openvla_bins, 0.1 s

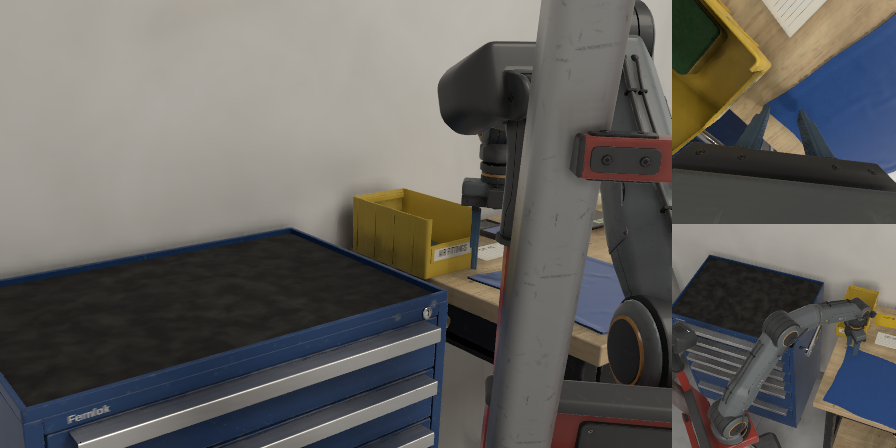R 305 78 1497, -3 96 27, 98 8 -20, 52. Camera 508, 2 -96 -27

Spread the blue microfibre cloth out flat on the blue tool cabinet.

128 133 129 128 127 128 103
